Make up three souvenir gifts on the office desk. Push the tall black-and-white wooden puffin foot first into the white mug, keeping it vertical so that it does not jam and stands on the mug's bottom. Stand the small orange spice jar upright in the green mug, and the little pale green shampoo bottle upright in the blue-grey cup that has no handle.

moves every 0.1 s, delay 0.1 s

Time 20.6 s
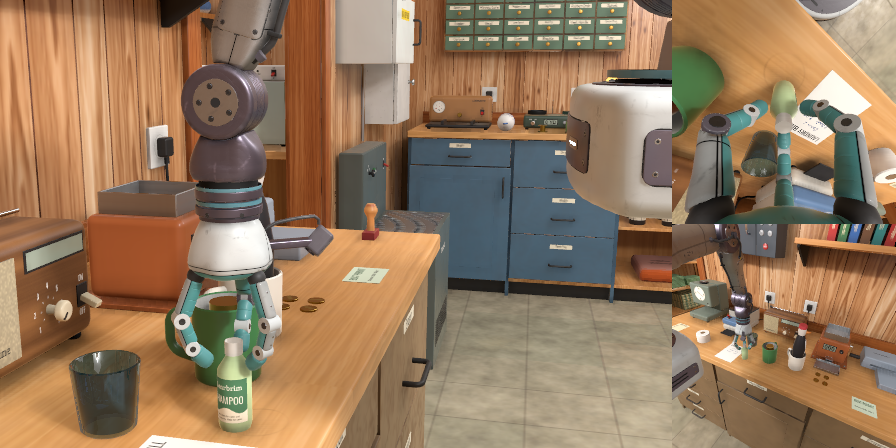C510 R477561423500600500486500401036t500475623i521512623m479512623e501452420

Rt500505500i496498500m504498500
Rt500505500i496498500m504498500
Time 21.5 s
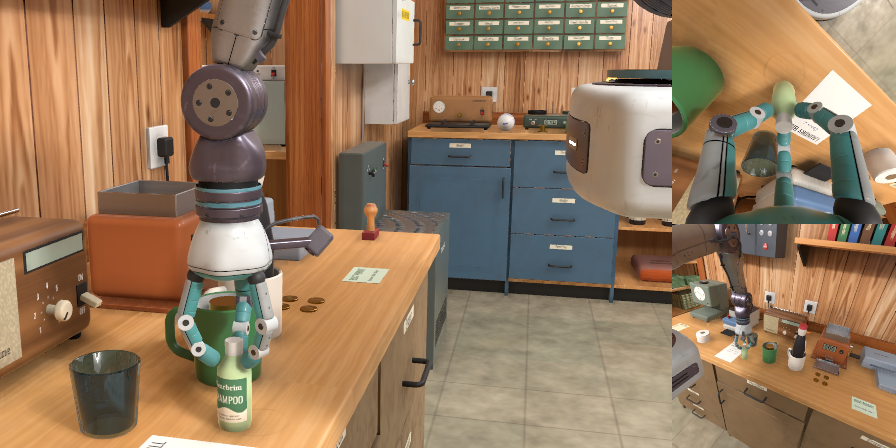C510 R477561423500600500486500401025t500481623i517510623m483510622e501452420

Ri484491491m515491492
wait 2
R502489500
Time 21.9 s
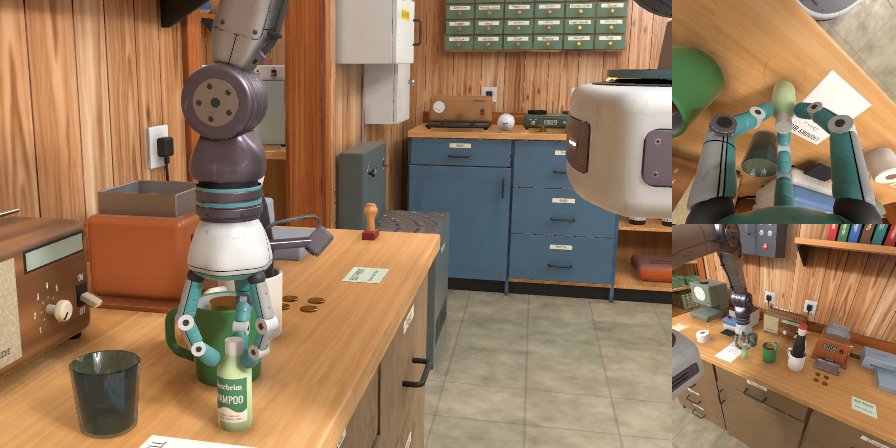C510 R477561423500600500486500401025t500481623i516509623m483510622e501452420

R501478500
R498464500
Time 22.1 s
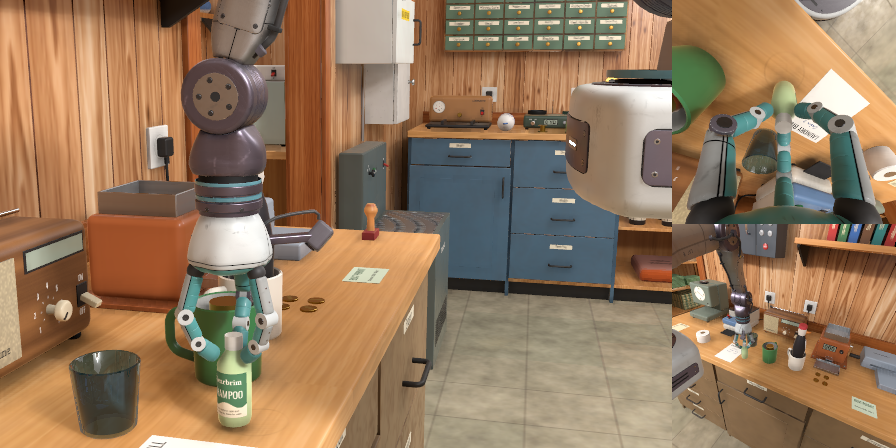C510 R477558422500600500486500401025t500481623i516509623m483510622e501451420

R491457500
R474463500
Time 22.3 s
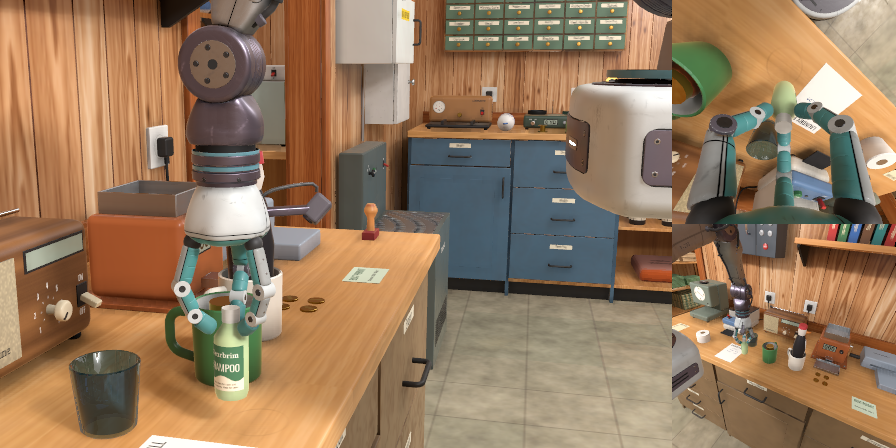C510 R476551422500600500486500401025t500481623i516509622m483510622e503445419

R457476499
R446488499
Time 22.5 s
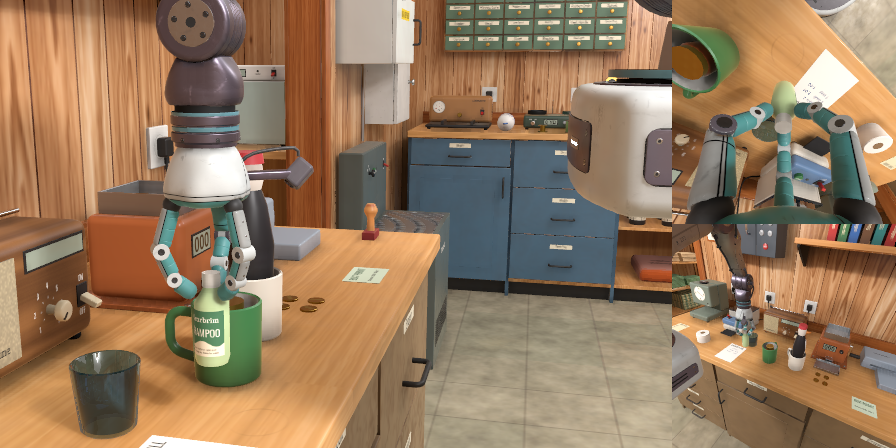C510 R470544422500600500486500401025t500480623i516509622m483510622e505441419

R446493499
R456496500
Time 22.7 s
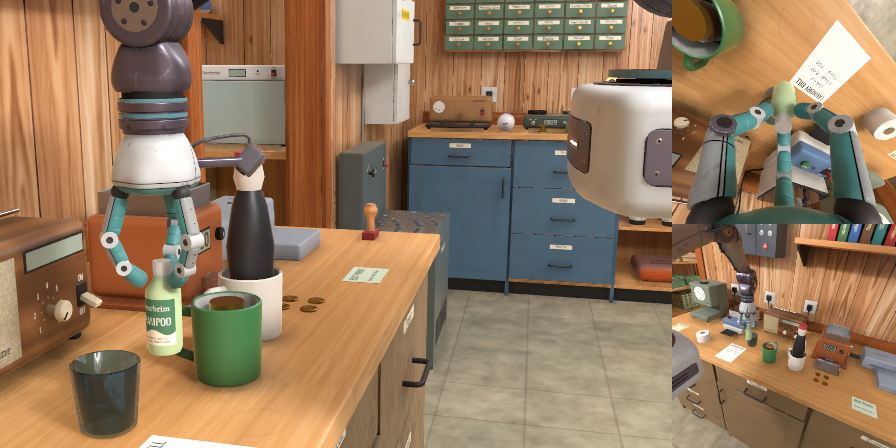C510 R458542422501600500486500401025t500480623i516509622m483510622e503446418

R470497500
R485498500
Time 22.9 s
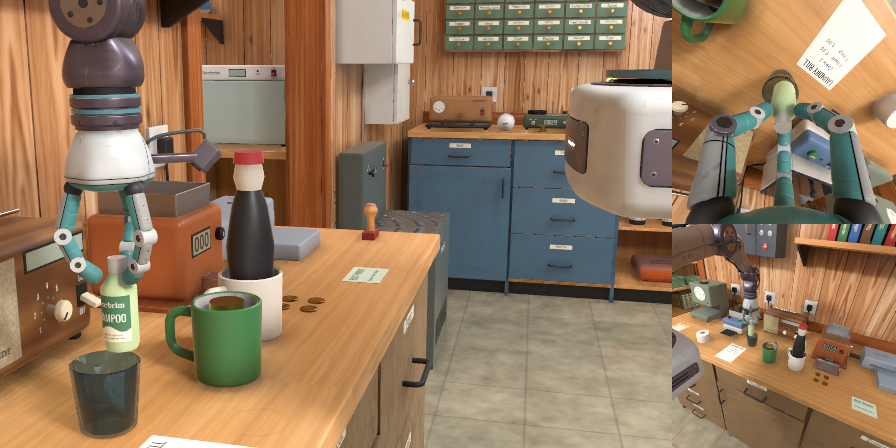C510 R450541421501600500486500401025t500480623i516509622m483510622e500454417

hold
hold
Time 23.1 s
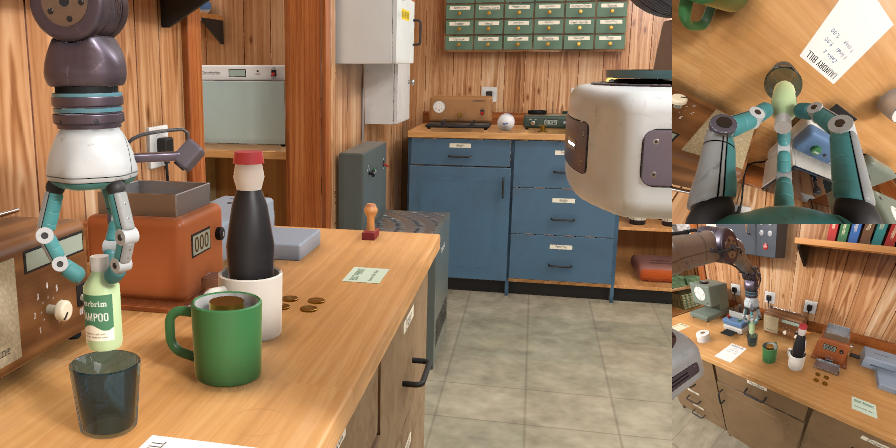C510 R447541421501600500486500401025t500480623i516509622m483510622e499459417

hold
R501513501
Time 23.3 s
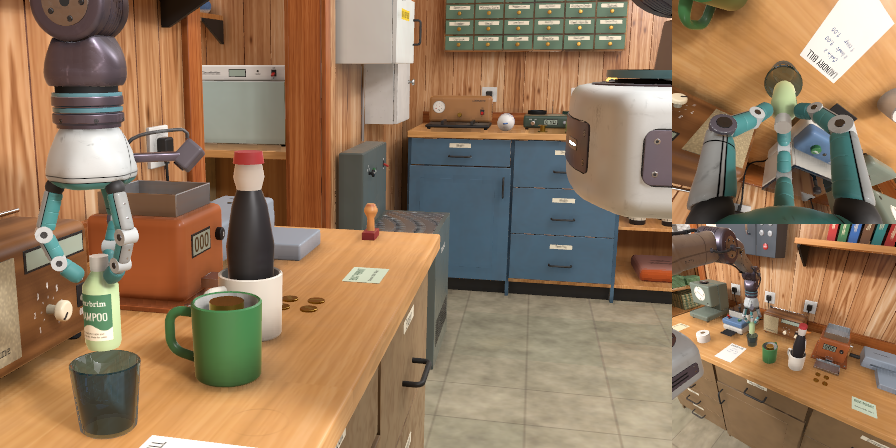C510 R447541421500600500486500401025t500480623i516509622m483510622e499459417

R501527502
R502538502
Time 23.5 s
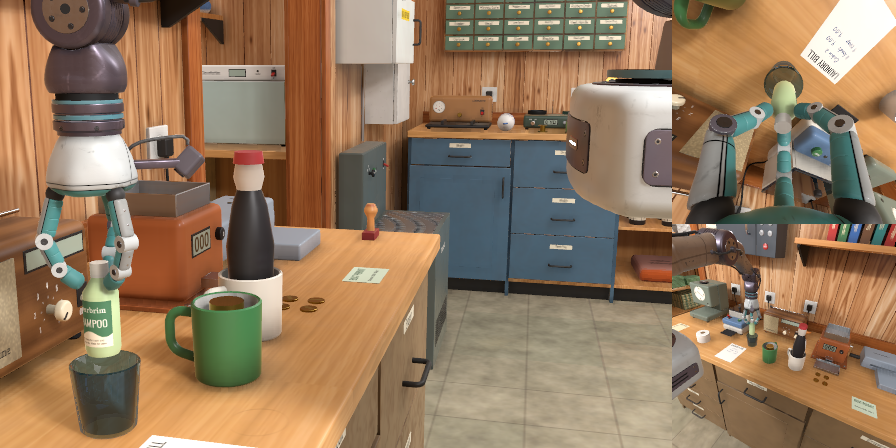C510 R447544421500600500486500401025t500480623i516509622m483510622e499460417

R501539502
R501532501i485491492m515491492
